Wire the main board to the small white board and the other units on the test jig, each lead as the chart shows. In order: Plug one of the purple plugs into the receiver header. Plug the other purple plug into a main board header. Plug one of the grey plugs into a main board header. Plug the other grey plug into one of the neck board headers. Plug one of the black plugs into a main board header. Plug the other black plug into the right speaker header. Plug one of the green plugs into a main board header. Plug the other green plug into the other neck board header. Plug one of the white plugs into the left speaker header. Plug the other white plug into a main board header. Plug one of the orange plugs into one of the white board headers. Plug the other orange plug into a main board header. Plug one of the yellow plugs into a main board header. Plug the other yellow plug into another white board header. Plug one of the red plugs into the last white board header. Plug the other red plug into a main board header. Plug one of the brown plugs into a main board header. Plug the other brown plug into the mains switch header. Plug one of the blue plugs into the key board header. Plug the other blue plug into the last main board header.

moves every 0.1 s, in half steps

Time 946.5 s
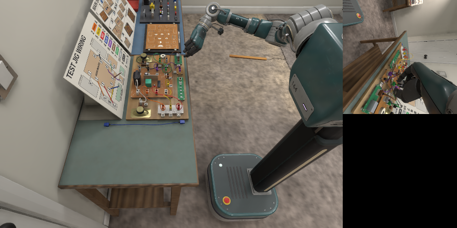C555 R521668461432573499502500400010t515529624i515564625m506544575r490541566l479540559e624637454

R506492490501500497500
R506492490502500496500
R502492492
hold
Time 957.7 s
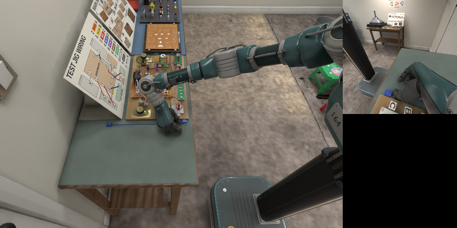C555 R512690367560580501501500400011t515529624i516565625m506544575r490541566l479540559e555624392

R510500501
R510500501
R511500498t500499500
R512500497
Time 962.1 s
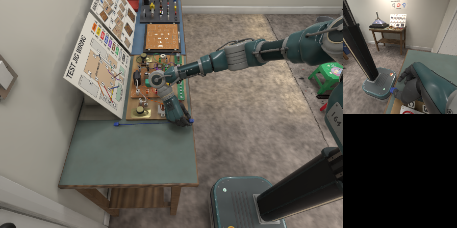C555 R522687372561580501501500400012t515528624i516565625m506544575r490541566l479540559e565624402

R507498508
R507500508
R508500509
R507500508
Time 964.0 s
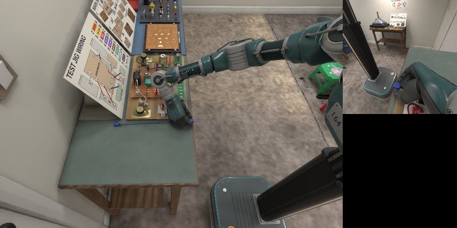C555 R524690375561580500501499400012t516528624i516565625m506544575r490541566l479540559e566624402

hold
R502498499
Rt497501500
hold
R502500496
Rt497500500
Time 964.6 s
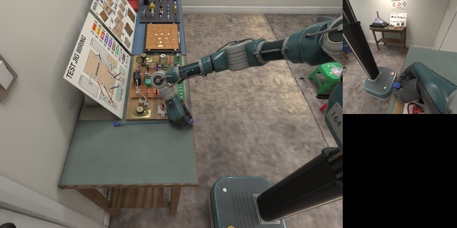C555 R524690375561580501501500400011t516528625i516565625m506544575r490541566l479540559e566624402

hold
Rt497502499
Rt498507499i500496500
hold
Rt499505500i500496500
Rt499504500i500496500
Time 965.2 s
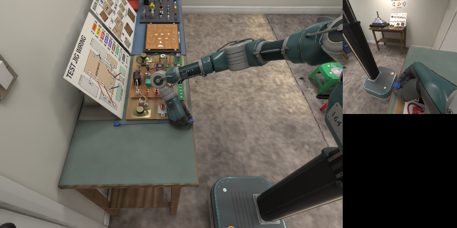C555 R524690375561580501501500400006t516532625i516562625m506544575r490541566l479540559e566624402

Rt499501499i500499499
Rt499506498i501495498m500500498r500500499l500500499
Rt499510496i501491497m500500497r500500497l500500497
Rt499508498i501494499
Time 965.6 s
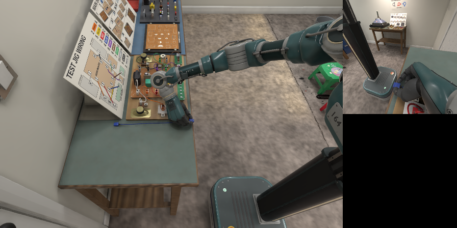C555 R524691375561580501501500400004t517533624i516560625m506544573r490541564l479540558e566624402

Rt499507498i501496499m500500497r500500497l500500498
Rt498504499i500497499m500500497r500500497l500500498
Rm500500497l500500498
Rm500500497r500501498l500501498
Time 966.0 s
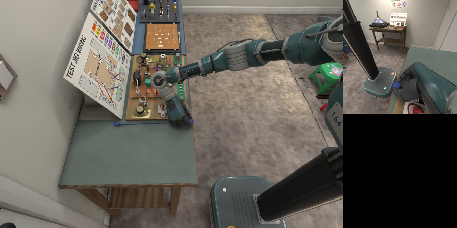C555 R524691375561580501501500400005t517533624i516560625m506544570r490540561l479540555e566624402

Rt499506499i501496499
R502496496501498502500t499505499i501497499m500500498r500501499
R504492495i501496499
R508490493501500502500
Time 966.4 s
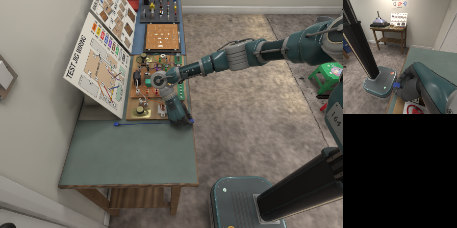C555 R524690374560580501502500400005t516533624i516560625m506544567r490542559l479541554e566624402

R513490490499500503500t500504499i500496499
R519494489500500507500
R523500487501500509500
R525506490500502512500
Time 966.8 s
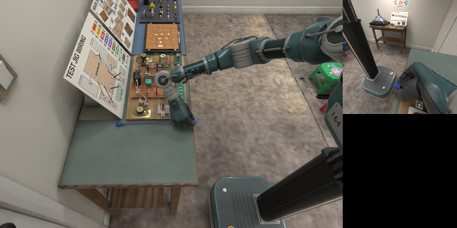C555 R527689372556583502502500400005t516533624i516561625m506544567r490542559l479541554e571624406

R527510494499502514500
R522510499499500514500
R518506499500500512500
R511504498500500507500
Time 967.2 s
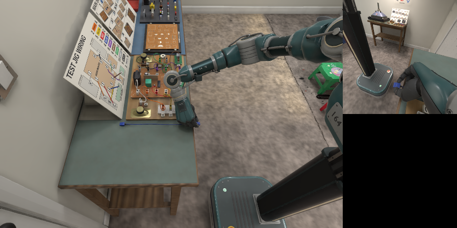C555 R531691372548588501502500400005t516533624i516561625m506544567r490542559l479541554e579623410

hold
hold
hold
hold
Rt501503499i500497499
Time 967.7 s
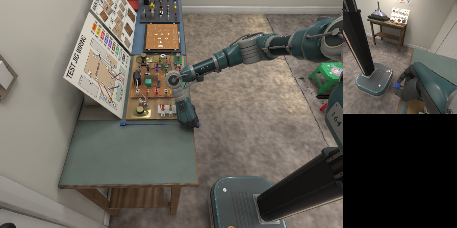C555 R532692372547588501502500400005t516533624i516561625m506544567r490542559l479541554e579623410

Rt500501500i500499500
Rt500499500i500501500
Rt500499500i500502500
Rt500498500i500502500
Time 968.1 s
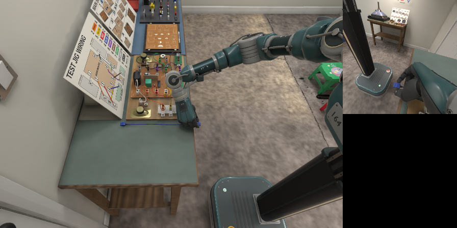C555 R532692372547588501502500400007t516532625i516562625m506544567r490542559l479541554e579623410

Rt500497500i500503500
Rt500495500i500504500m500500502r500500501l500500501
Rm500499503r500500502l500499503
Ri499503500m500499504r500500503l500498503
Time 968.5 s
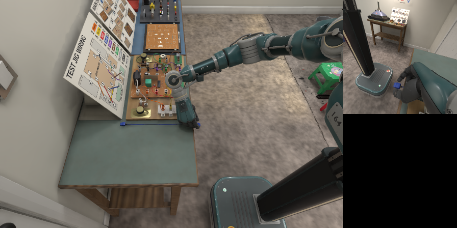C555 R532692372547588501502500400013t516527624i516566625m506544569r490541560l478540555e579623410

Rm500499504r499500503l500499504
Rl501499502
Rm500500502r500500502l501500502
Rm500501502r500500502
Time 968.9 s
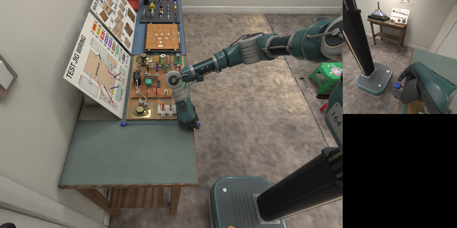C555 R532692372547588501502500400014t516526624i515568625m506543572r490541564l479539559e579623410

Rt499500500l500500501
Rr500499501
Rm500500501r500499501
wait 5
R501500497
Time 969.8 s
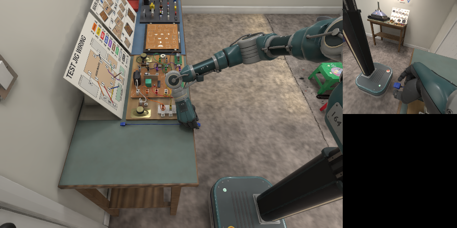C555 R532692372547588501502500400014t515526624i515568625m506543574r490540566l479539560e579623410

R500502496503500498500
R499506494505500497500
R496508493504498495500
R497506495504498495500
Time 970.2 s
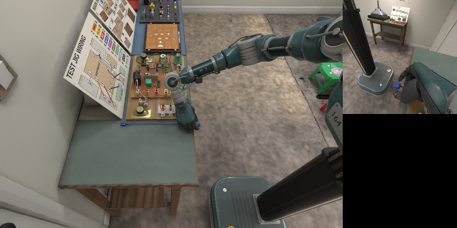C555 R531693371549587503502502400014t515526624i515568625m506543574r490540566l479539560e577624409

hold
hold
R503498498
hold
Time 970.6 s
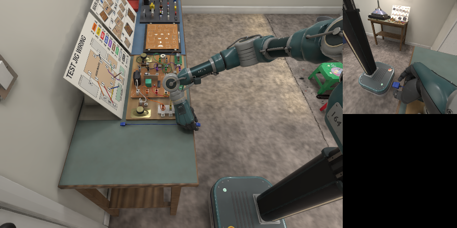C555 R531693371550586504503503400014t515526624i515568625m506543574r490540566l479539560e577624408

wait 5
Rt500505500i500496500
Ri500495500
Rt500505500i500495500
Rt500505500i500495500
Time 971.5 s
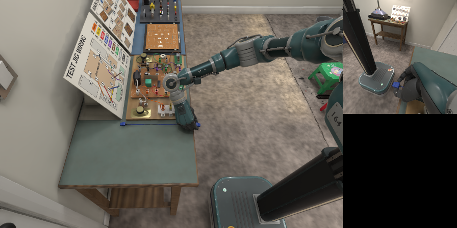C555 R531693371550586504503503400008t515531624i515563625m506544574r490540566l479539560e577624408

Rt500505500i500495500
Rt500502500i501494500
Rt501503499i501496499m500500499
Rt501508497i501492497m500500497r500500498l500501498
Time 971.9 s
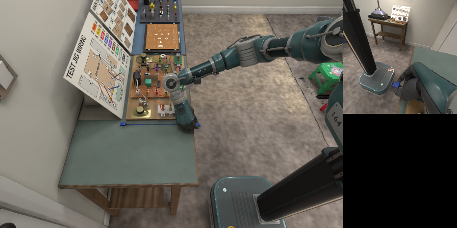C555 R531693371550586504503503400005t515532625i516560626m506544574r490540566l479539560e577624408

Rt501511496i501491496r500500497l501500497
Rm500500497l501501497
Rt501511497i502490497m500500497r500500497l501501497
Rm500500497r500500497
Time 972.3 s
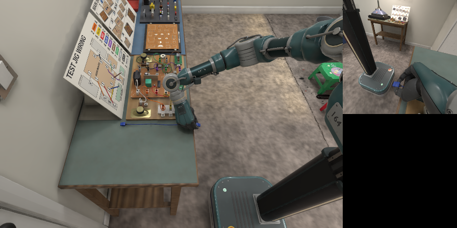C555 R531693371550586504503503400003t515534624i516560625m506544570r490540562l479540556e577624408

Rm500500497l500500498
Rm500500497r500501497l500500498
Rt502513496i502486495m500500497l500500498
Rt502514496i502485495m500500497r500501497l500501498
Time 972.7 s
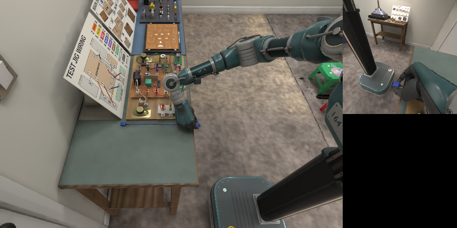C555 R531693371550586504503503400003t515534624i516560626m506544567r490541559l479540553e577624408

Rm500500497l500501498
Rr500501498
Rt502515495m500501498l500501499
hold
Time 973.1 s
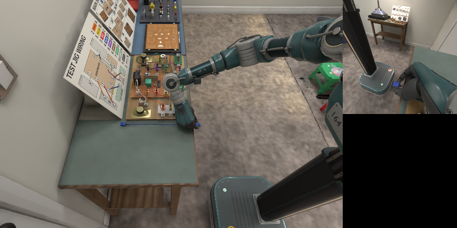C555 R531693371550586504503503400003t515534624i516560626m507545563r490542556l478542551e577624408

hold
R501492497
R500486496499500503500
R498480497498502504500
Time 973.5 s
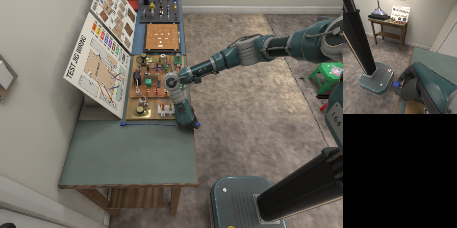C555 R530692370549587504503503400003t515534624i516560626m507545563r490542556l478542551e577624409

R498476497498502504500
R496470493499500505500
R493464492499500505500
R489456493497500506500
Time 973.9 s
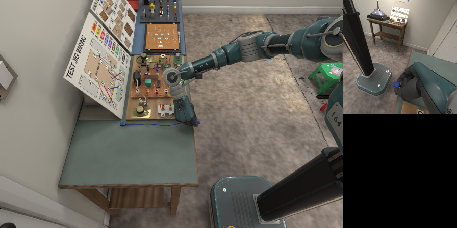C555 R529685369546589502502501400003t515534624i516560626m507545563r490542556l478542551e578621411

R486450492498500508500
R484444493499502510500
R483438491499502510500
R479438491499500510500
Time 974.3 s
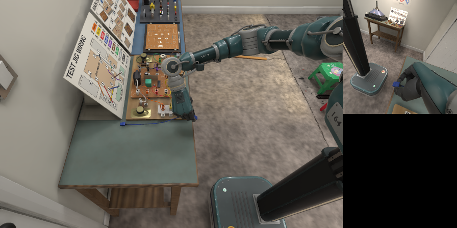C555 R524672368539592501501500400003t515534624i516560626m507545563r490542556l478542551e578617414

R474440492499500510500
R473442493498500508500
R471442494498500508500
R468444493501500509500t503514496r499501499
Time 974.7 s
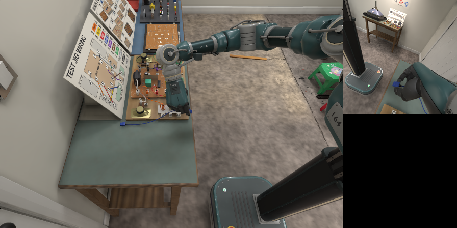C555 R517660367532595500501499400003t515534624i516560626m507545563r490542556l478542551e575614416

R465446492501500509500e477496492
R464446493501500509500
R462446494501500509500
R460448495501500509500
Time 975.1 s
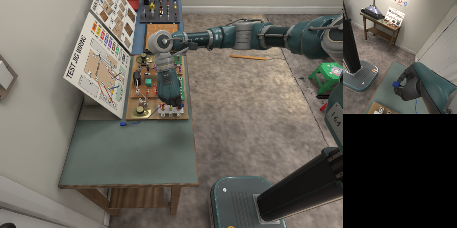C555 R509648366526597500501500400003t516534624i516560626m507545563r489543556l478542551e570612414

R459450496501500509500
R459452496501500509500
R458452494499500510500
R457452497499500510500
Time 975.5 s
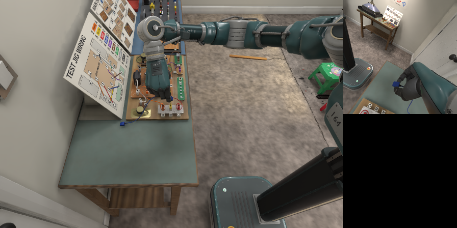C555 R498638366519598500501500400003t516534624i516560626m507545563r489543556l478542551e562609411

R457452497501500509500
R457454497501500509500
R456456495501500509500
R454456496500500512500
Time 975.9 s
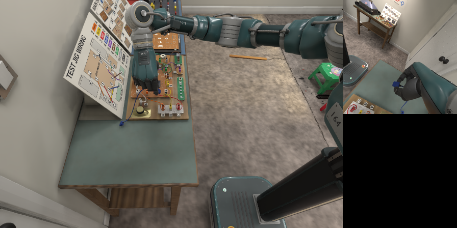C555 R488628365513599500501500400003t516534624i516560626m507545563r489543556l478542551e554605408

R456454495500500512500
R461454497501500513500
R467454496502500515500
R476456495499500514500
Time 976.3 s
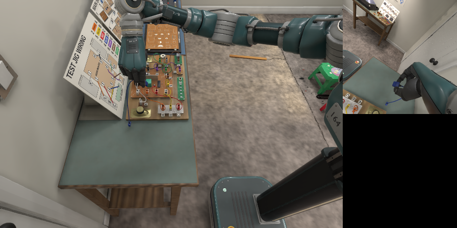C555 R479618365503600500501500400003t516534624i516560626m507545563r489543556l478542551e547600404

R482460497499500514500
R486464496501500513500
R491466496502500511500
R494470497501500509500
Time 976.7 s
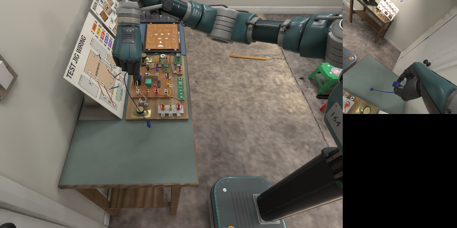C555 R475611365494600500501500400003t516534624i516560626m507545563r489543556l478542551e546597404

R499474498501500509500
R504480500500500507500
R506484499499500505500
hold
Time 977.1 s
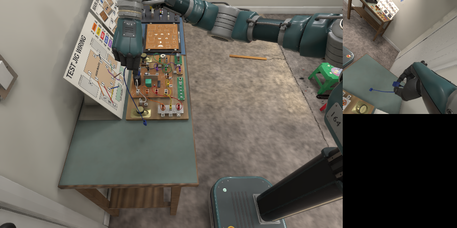C555 R475607365489599500502500400003t516534624i516560626m507545563r489543556l478542551e546595405

hold
hold
R503498498
hold
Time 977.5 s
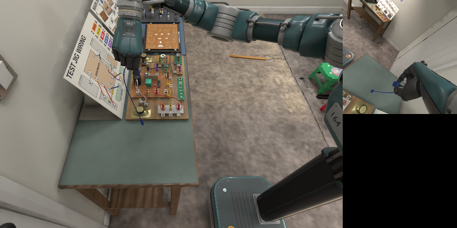C555 R475607365489599499502500400003t516534624i516560626m507545563r489543556l478542551e546595405

hold
hold
hold
hold
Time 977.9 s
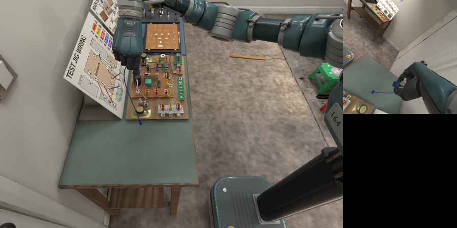C555 R475607365489599499502500400003t516534624i516560626m507545563r489543556l478542551e546595405

hold
hold
hold
hold
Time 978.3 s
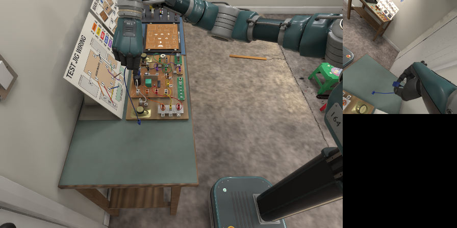C555 R475607365489599499502500400003t516534624i516560626m507545563r489543556l478542551e546595405

hold
hold
hold
hold
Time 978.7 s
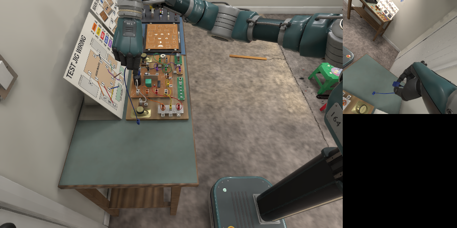C555 R475607365489599499502500400003t516534624i516560626m507545563r489543556l478542551e546595405

hold
hold
hold
hold
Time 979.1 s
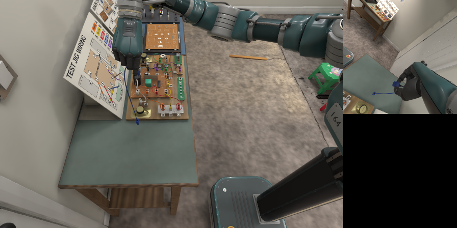C555 R475607365489599499502500400003t516534624i516560626m507545563r489543556l478542551e546595405

hold
hold
hold
hold
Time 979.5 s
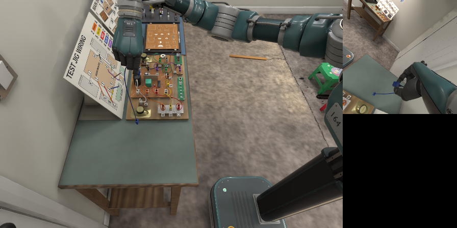C555 R475607365489599499502500400003t516534624i516560626m507545563r489543556l478542551e546595405

hold
hold
hold
hold
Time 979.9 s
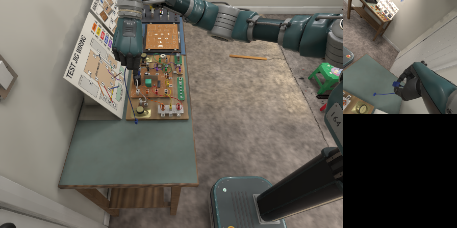C555 R475607365489599499502500400003t516534624i516560626m507545563r489543556l478542551e546595405

hold
hold
hold
hold
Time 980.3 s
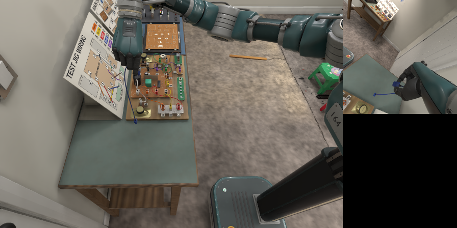C555 R475607365489599499502500400003t516534624i516560626m507545563r489543556l478542551e546595405

Re496508493
Re492520482
Re488526472
Re486528469
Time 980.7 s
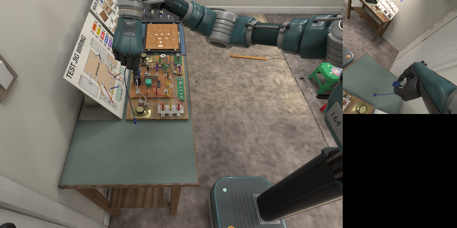C555 R475607365489599499502499400003t516534624i516560626m507545563r489543556l478542551e545599402

Re485528467
hold
Re496506489
hold
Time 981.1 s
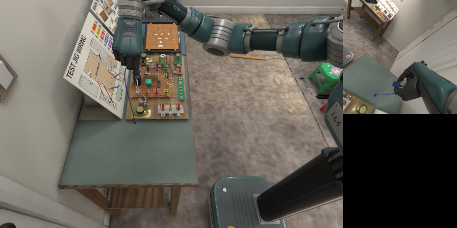C555 R475607365489599499502499400003t516534624i516560626m507545563r489543556l478542551e543603397

hold
hold
R506498499501500502500
R512498500e512498516
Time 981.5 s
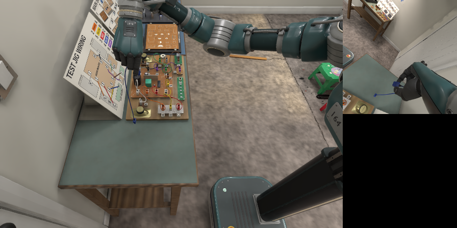C555 R476607365489599500502500400003t516534624i516560626m507545563r489543556l478542551e543603397

R519500501499500503500
R525500499500500504500e525500527
R531500498500500504500e532498535
R537500500500500504500e537496541
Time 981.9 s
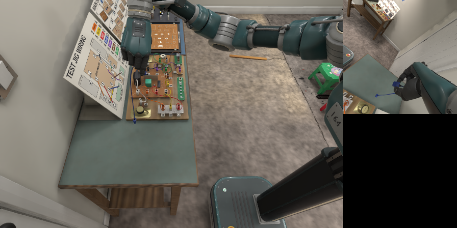C555 R481607365486599500502500400003t516534624i516560626m507545563r489543556l478542551e548603403

R541500499500500507500e544494544
R547500501500500507500e550492547
R552502502499500510500
R558502504499500510500
